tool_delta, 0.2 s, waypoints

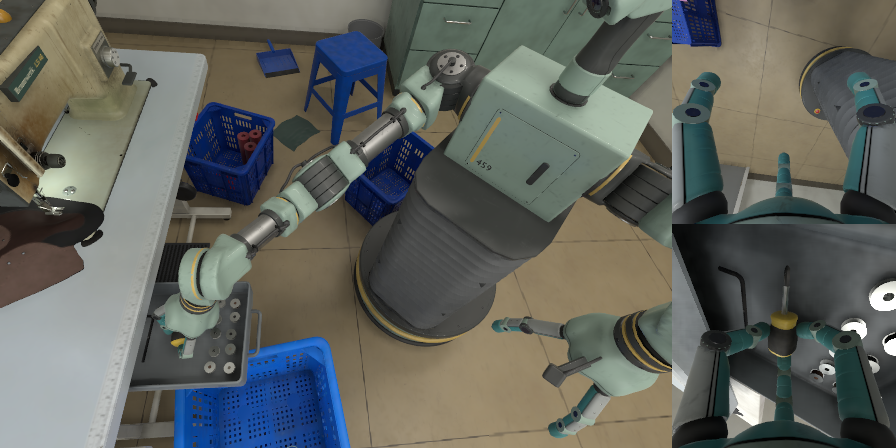R -243 708 155, -39 90 -20, 90 32 -30, 35, tips 0 -26 146, 21 12 146, -22 13 146. L 363 485 74, 0 100 0, -74 0 67, 142, tips 0 82 147, 71 -41 147, -71 -41 147. Camera 734, 8 85 52, 100 -10 0

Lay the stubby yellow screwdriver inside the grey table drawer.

R500501500500500500485t500507497i491494496m507496497 L500500500500500500500
